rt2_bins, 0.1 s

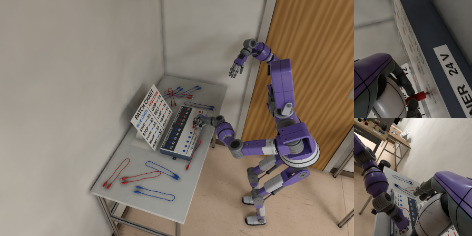R 292 -380 419, 16 21 -96, 58 77 27, 96, tips 15 -12 123, 21 106 124, 4 106 125, -13 107 122. L 592 -214 81, 89 21 -41, -21 98 4, 1, tips 17 -34 107, 19 -56 108, 6 -45 63, -10 -43 56. Base. Camera 667 1120 1466, 2 -71 -70, -100 -2 -1

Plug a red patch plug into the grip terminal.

0 128 128 128 128 128 128 0 128 128 128 128 128 128 128 128 128 128 128 128 128 128 124 128 128 128 255 128 128 128 128 128 128 128 128 128 128 128 128 128 128 128
